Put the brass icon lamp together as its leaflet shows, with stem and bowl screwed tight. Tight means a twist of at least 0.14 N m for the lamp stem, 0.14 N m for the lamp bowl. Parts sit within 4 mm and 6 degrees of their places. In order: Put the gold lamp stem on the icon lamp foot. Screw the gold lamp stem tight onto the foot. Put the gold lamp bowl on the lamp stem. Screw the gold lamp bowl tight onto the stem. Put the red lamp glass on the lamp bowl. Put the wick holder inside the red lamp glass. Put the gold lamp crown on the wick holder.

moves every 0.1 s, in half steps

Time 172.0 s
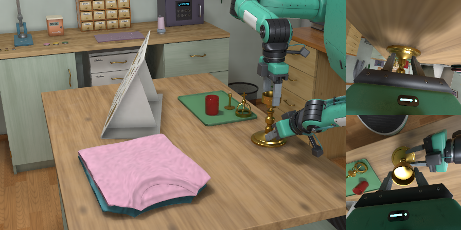C522 R573628587500600500521500402058e565568679 L576654581467561573409500459045e652579483

R502500500
R502500500
R504500501
hold
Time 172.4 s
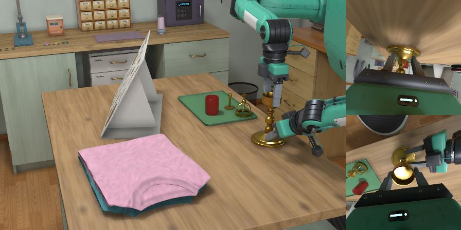C522 R573628586500600500521500402058e565568679 L576654581467560573409500459045e652579483

R502500502
hold
R502500502
hold
R500500502
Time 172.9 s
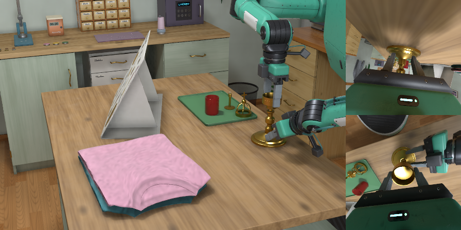C522 R573629587500600500521500402058e565568679 L576654581467561573409500459045e652579483

R500500502
R500500502
R500500500
R502502500
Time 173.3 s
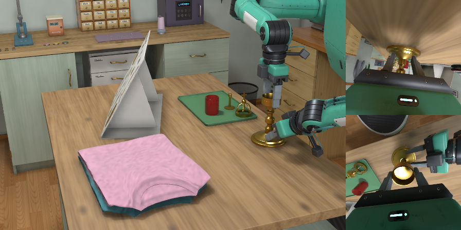C522 R573629587500600500521500402058e565569679 L576654581467561573409500459045e652579483

hold
R502498502
hold
hold
R502498500
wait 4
R502500500
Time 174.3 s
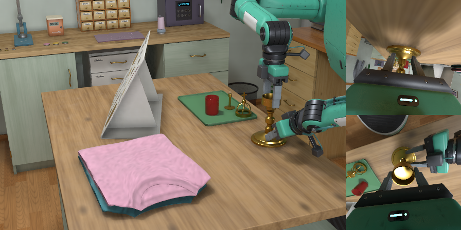C522 R573629587499600500521500402058e565569679 L576654581467561573409500459045e652579483

hold
hold
hold
R502500500
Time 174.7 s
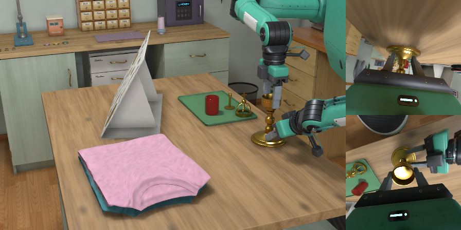C522 R573630586499600500521500402058e565569679 L576654581467561573409500459045e653579483

hold
R502500500
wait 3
R502502500
hold
hold
R502502500498502500500
R502500500498512500500
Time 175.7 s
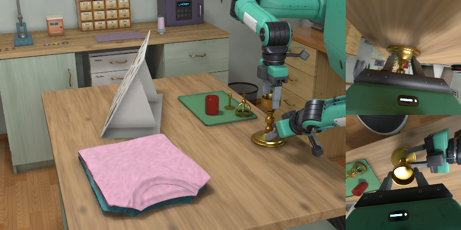C522 R573630586499600500520500402058e565569679 L576654581467561573409500459045e652579483

R502500500498526500500
R502500500498542500500
R502500500498556500500
R502500500498568500500
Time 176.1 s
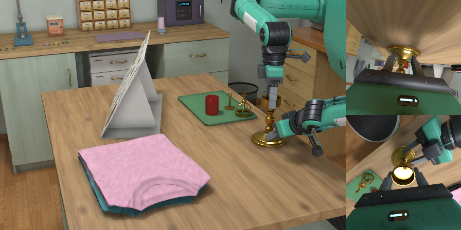C522 R573630587500600500486500401058e565568679 L576654581467561573409500459045e653579483

R502500500498576500500
R502500500498580500500
R502500500498580500500
R502500500498580502500
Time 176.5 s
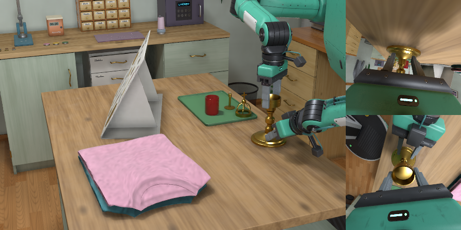C522 R573630587500600500433500425058e566567679 L576654581467561573409500459045e653579483

R502500500500580502500
R502500500500582502500
R502500500498580502500
R500500500498578502500
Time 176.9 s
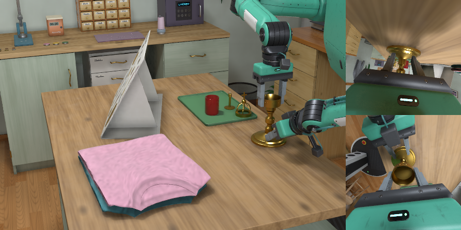C522 R573630587500600500403500476058e566565679 L576654581467561573409500459045e653579483

R500500500500580502500
R500500500500580502500
R500500500500580502500
R500500500500580502500
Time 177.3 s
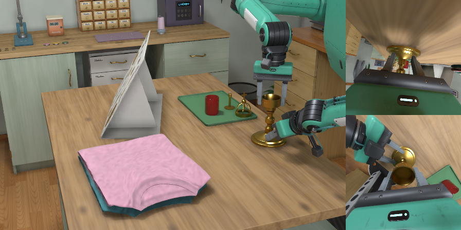C522 R573630587500600500404500527058e566563679 L576654581467561573409500459045e652579483

R500500500500580502500
R500500500500580502500
R500500500500580502500
R500500500500580502500
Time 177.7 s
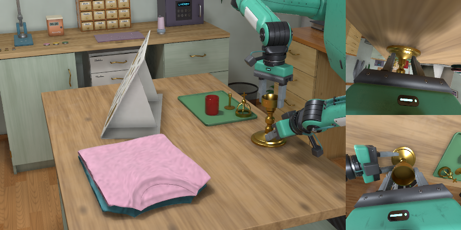C522 R573630587500600500436500576058e567561679 L576654581467561573409500459045e652579483

R500500502500580502500
R500500502500580500500
R500500502500580500500
R500500502500580500500
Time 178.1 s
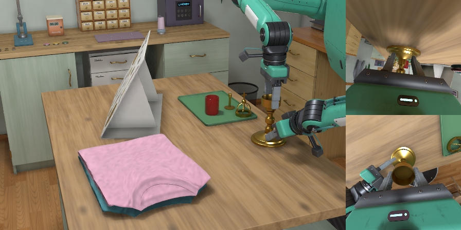C522 R573630587500600500497500600058e567558678 L576654581467560573409500459045e652579483

R500500502500580500500
R500500502500580500500 L502510500
R500500502500580500500
R500502502500580500500 L502512500
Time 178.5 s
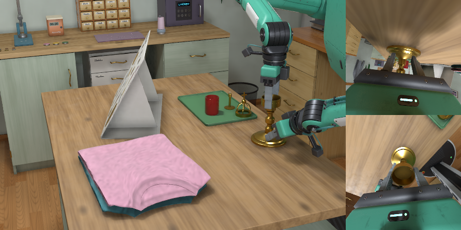C522 R573630586500600500553500585058e568555678 L576654581467561573409500459045e652579483

R500500502500576500500
R500500502500564500500
R500500502500550500500
R500500502500534500500
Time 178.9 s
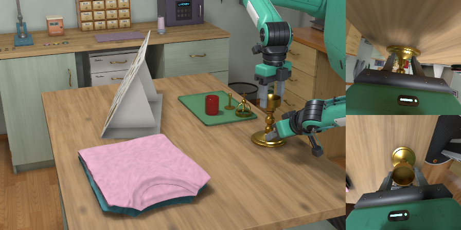C522 R573630586500600500582500557058e569552677 L576654581467560573409500459045e652579483

R500500502500520500500
hold
R502500502500502500500
hold
hold
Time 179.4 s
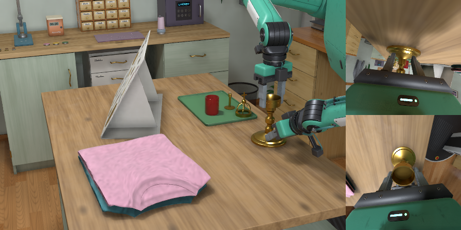C522 R573630586500600500587500549058e569551677 L576654581467560573409500459045e652579483

R502498502
R500500502500500500514
R500500502500500500510
hold
hold
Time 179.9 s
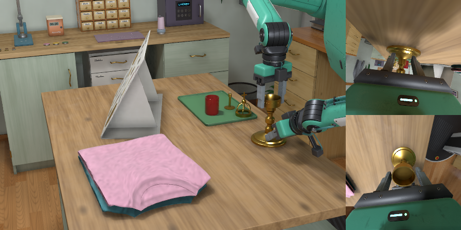C522 R573630586500600500587500549068e569551677 L576654581467561573409500459045e652579483

R502500500500496500500
R502498500500480500500
R502498500500460500500
R502498500500434500500
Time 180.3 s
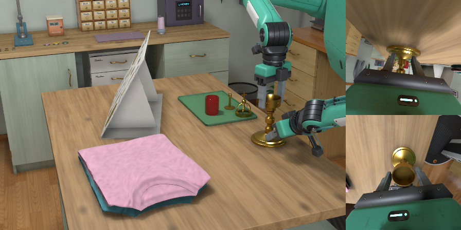C522 R573630586500600500582500557068e569552677 L576654581467561573409500459045e652579483

R502498500500414500500
R502498502500402500500
R502500502500396502500
R502500502500394502500
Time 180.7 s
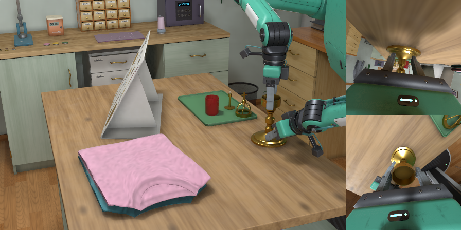C522 R573630586500600500522500598068e568556678 L576654581467561573409500459045e652579483

R502498502500392500500
R500498502500390500500
R500500502500390500500
R502500500500392500500
